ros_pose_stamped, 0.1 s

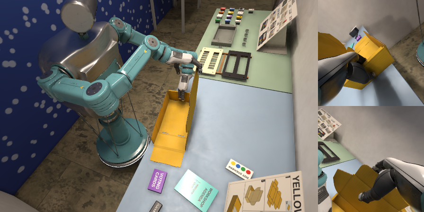R 578 63 1057, 25 19 -95, 94 19 28, 70, tips 15 4 125, 21 89 126, 4 89 126. L 521 134 813, 0 -1 -100, -11 99 -1, 3, tips 16 -51 121, 21 -69 124, 4 -69 124. Base. Camera 763 -569 1590, -33 57 -75, 91 39 -11
right_pose: {position: {x: 0.5784, y: 0.0625, z: 1.0565}, orientation: {x: 0.616, y: 0.771, z: 0.155, w: 0.036}}
right_gripper: {position: 0.0699}
right_thumb: {thumb_x: 0.0153, thumb_y: 0.0044, thumb_z: 0.1247}
right_index: {index_x: 0.0208, index_y: 0.0891, index_z: 0.1257}
right_middle: {middle_x: 0.0040, middle_y: 0.0895, middle_z: 0.1256}
left_pose: {position: {x: 0.5208, y: 0.1340, z: 0.8133}, orientation: {x: -0.053, y: 0.999, z: -0.005, w: 0.001}}
left_gripper: {position: 0.0035}
left_thumb: {thumb_x: 0.0156, thumb_y: -0.0507, thumb_z: 0.1205}
left_index: {index_x: 0.0206, index_y: -0.0690, index_z: 0.1242}
left_middle: {middle_x: 0.0043, middle_y: -0.0693, middle_z: 0.1239}
base: {forward: 0.0000, left: 0.0000, turn_left: 0.000}

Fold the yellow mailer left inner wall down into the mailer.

right_pose: {position: {x: 0.5796, y: 0.0625, z: 1.0559}, orientation: {x: 0.616, y: 0.771, z: 0.154, w: 0.036}}
right_gripper: {position: 0.0703}
right_thumb: {thumb_x: 0.0154, thumb_y: 0.0045, thumb_z: 0.1247}
right_index: {index_x: 0.0208, index_y: 0.0888, index_z: 0.1257}
right_middle: {middle_x: 0.0043, middle_y: 0.0898, middle_z: 0.1255}
left_pose: {position: {x: 0.5207, y: 0.1341, z: 0.8063}, orientation: {x: -0.054, y: 0.999, z: 0.000, w: -0.001}}
left_gripper: {position: 0.0000}
left_thumb: {thumb_x: 0.0176, thumb_y: -0.0699, thumb_z: 0.1100}
left_index: {index_x: 0.0202, index_y: -0.0546, index_z: 0.1201}
left_middle: {middle_x: 0.0049, middle_y: -0.0600, middle_z: 0.1207}
base: {forward: 0.0001, left: 0.0000, turn_left: 0.000}
